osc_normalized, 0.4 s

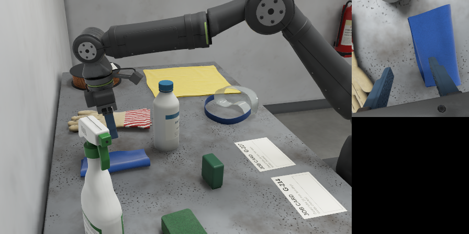R 676 -191 81, -14 -1 -99, -4 100 -1, 60. Camera 708 641 528, -21 -87 -45, -97 24 1

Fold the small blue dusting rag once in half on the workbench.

[0.000, 0.055, 0.262, 0.000, 0.000, 0.000, -0.08]
